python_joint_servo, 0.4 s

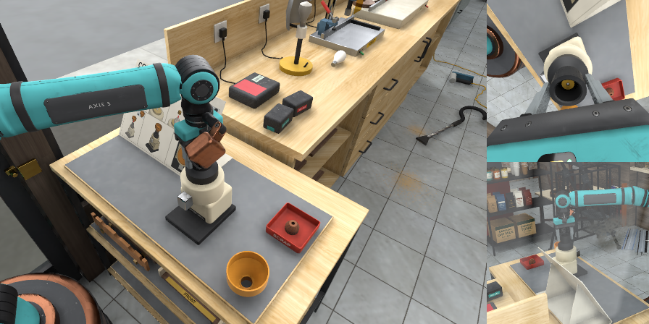R joints 41 6 84 0 90 73, 561 -431 246, 0 0 -100, 92 -40 0, 66. Camera 60 -781 807, 66 30 -69, 45 -89 4
arm.servo_j([0.712, 0.109, 1.460, 0.002, 1.571, 1.272])
arm.gripper.move(0.066)

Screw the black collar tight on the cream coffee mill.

arm.servo_j([0.712, 0.108, 1.460, -0.002, 1.569, 0.288])
